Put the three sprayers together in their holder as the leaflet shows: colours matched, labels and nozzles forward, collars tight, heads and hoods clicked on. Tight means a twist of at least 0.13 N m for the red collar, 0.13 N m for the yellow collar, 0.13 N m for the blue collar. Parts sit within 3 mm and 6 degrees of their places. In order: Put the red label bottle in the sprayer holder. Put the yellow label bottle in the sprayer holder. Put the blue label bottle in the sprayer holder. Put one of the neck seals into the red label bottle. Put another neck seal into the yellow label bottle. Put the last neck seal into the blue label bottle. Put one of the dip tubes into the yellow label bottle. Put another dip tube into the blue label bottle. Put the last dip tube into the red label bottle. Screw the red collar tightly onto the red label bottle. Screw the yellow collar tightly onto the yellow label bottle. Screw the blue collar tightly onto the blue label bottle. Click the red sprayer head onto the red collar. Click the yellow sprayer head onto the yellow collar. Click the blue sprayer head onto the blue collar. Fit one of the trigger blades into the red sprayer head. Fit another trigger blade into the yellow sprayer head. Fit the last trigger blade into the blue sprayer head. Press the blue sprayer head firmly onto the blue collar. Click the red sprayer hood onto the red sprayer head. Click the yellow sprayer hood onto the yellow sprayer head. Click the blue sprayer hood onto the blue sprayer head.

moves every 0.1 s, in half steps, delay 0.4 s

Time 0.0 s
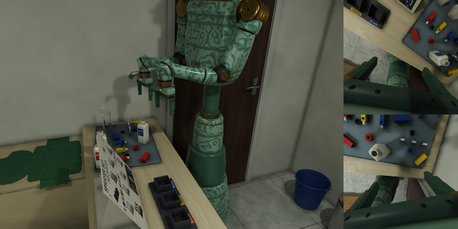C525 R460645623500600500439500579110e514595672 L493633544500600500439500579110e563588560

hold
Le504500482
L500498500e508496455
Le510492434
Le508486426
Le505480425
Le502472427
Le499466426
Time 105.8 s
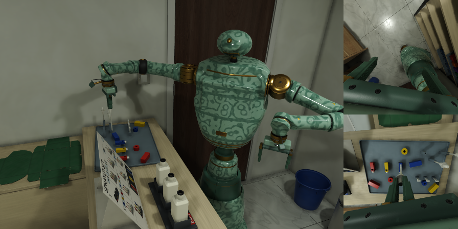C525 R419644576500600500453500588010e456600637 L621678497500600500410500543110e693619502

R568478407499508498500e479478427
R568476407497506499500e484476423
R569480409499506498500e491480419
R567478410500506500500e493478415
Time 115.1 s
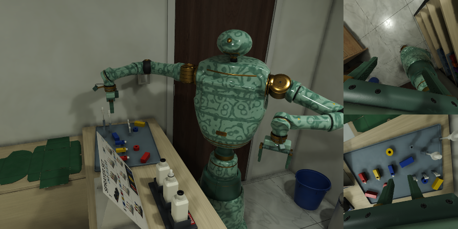C525 R410658601501600499479501598033e464604651 L621678497500600500410500543110e693619502

R445502579e483500477
R459512558
R471522538
R485524519
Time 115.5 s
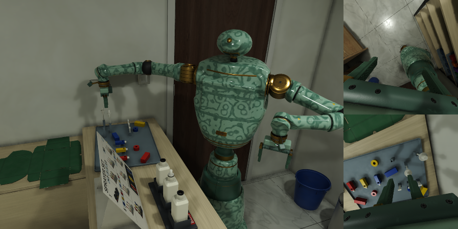C525 R397659622501600499479501598033e463605649 L621678497500600500410500543110e693619502

R494520506
hold
R499502498
hold
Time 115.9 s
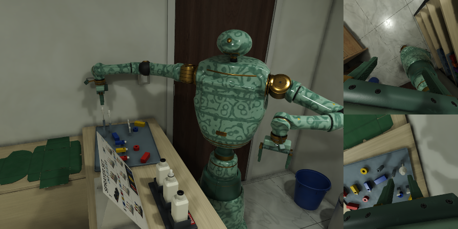C525 R389662633501600499479501598033e460605645 L621678497500600500410500543110e693619502

R500500500
hold
hold
R502500499
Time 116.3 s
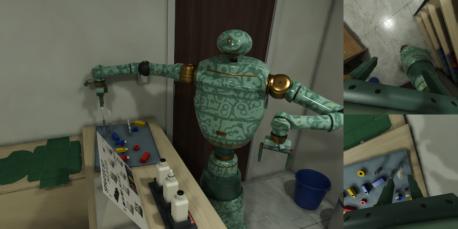C525 R389664633500600500479500598033e460605645 L621678497500600500410500543110e693619502

hold
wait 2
R500512500
R501524502
R499532503
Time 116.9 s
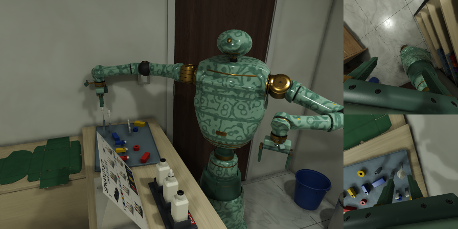C525 R389664633500600500479500598033e460605646 L621678497500600500410500543110e693619502

R498532501
R500526500
R502514499
R500506500
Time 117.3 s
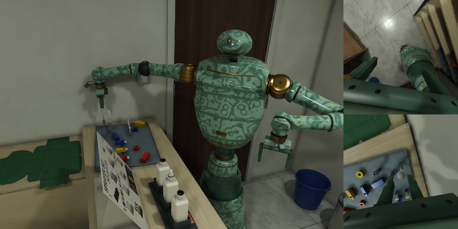C525 R389669633500600500479500598033e460606645 L621678497500600500410500543110e693619502

hold
hold
R500500500500500500467
hold
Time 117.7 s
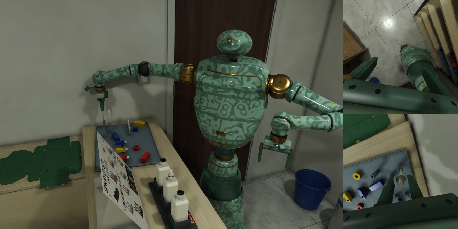C525 R389673633500600500479500598033e460606644 L621678497500600500410500543110e693619502

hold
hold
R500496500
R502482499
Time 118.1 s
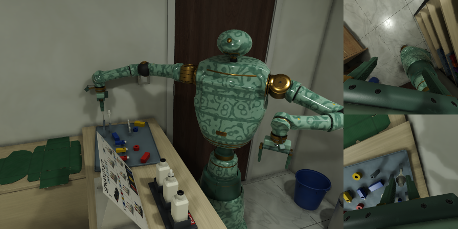C525 R389673633500600500479500598011e460606644 L621678497500600500410500543110e693619502

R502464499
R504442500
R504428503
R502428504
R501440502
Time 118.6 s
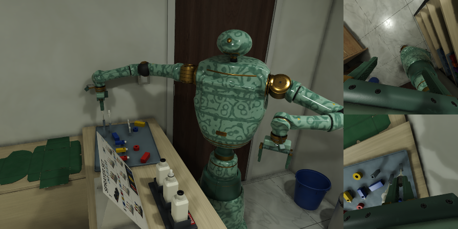C525 R389670633500600500479500598011e460605645 L621678497500600500410500543110e693619502

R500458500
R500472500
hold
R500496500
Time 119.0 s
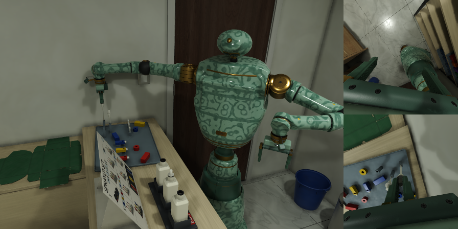C525 R389656634500600499479501598011e461603646 L621678497500600500410500543110e693619502

hold
hold
R504482495e501504502
R509460491500498500500e501502502 Le499494498
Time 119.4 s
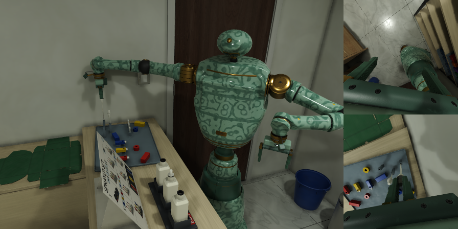C525 R389651634500600500479500598010e460603646 L621678497500600500410500543110e693619502

R512436484e497498499
R516418478500496500500
R522412465502494499500
R531414452502492499500
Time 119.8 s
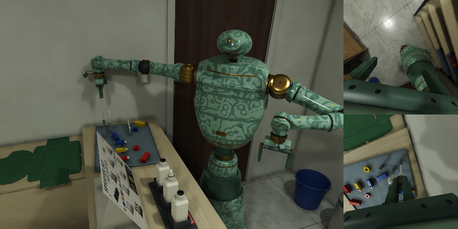C525 R390646632500600500478500598010e461603646 L621678497500600500410500543110e693619502

R546432433501492497500e503472505 Le500502500
R560458421499494498500e514468518
R566480411499494498500e514464518
R566492408499494498500e510470510
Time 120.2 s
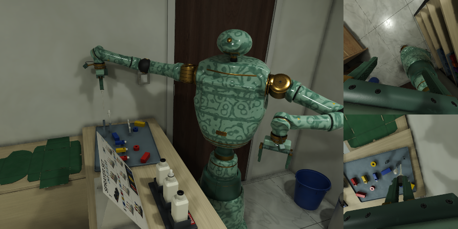C525 R394630626499600500475500597010e460600645 L621678497500600500410500543110e693618502

R565502404498494496500
R566504403498494496500
R567502405498494496500
R570502406499494498500
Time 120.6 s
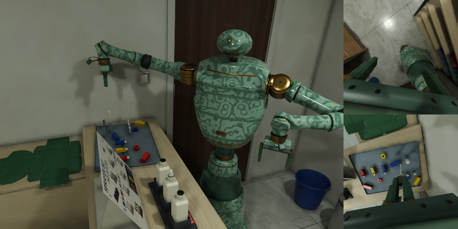C525 R409624606499600501470499595010e462593648 L621678497500600500410500543110e693619502

R570500406499494498500e476510463
R570498406499494498500
R569500404499494498500
R569504404499494498500
